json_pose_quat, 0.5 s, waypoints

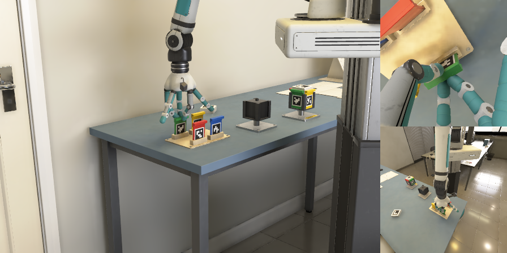R 465 -179 902, 0 0 -100, 76 -66 0, 10, tips 0 -14 147, 110 -36 132, 7 10 146, -7 10 147, -110 -36 132. Base. Camera 277 1360 1292, 10 -96 -27, -100 -10 -2
{"arm": {"position": [0.465, -0.179, 0.902], "rotation": [0.001, 0.910, 0.415, 0.001], "gripper": 0.010, "thumb": [0.000, -0.014, 0.147], "index": [0.110, -0.036, 0.132], "middle": [0.007, 0.010, 0.146], "ring": [-0.007, 0.010, 0.147], "little": [-0.110, -0.036, 0.132]}, "base": [0.000, 0.000, 0.000]}

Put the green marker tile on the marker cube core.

{"arm": {"position": [0.463, -0.180, 0.962], "rotation": [0.001, 0.912, 0.411, 0.001], "gripper": 0.016, "thumb": [0.000, 0.018, 0.122], "index": [0.100, -0.033, 0.139], "middle": [-0.009, -0.013, 0.127], "ring": [0.008, -0.012, 0.127], "little": [-0.101, -0.033, 0.139]}}
